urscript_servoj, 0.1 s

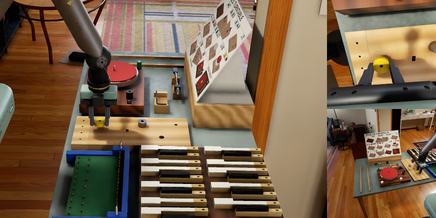R joints -1 28 11 128 -13 25 -68, 427 69 818, 0 0 -100, 100 0 0, 36. Torso joints 484. Base. Camera 542 -1275 1673, 5 86 -51, 100 -4 5
servoj([-0.0130, 0.4921, 0.1897, 2.2305, -0.2206, 0.4382, -1.1943])
rq_move(170)
set_torso([0.484])
set_base([0.000, 0.000, 0.0000])

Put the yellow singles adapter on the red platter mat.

servoj([-0.0712, 0.4438, 0.2202, 2.1862, -0.1910, 0.5335, -1.1387])
rq_move(193)
set_base([0.000, 0.000, 0.0001])
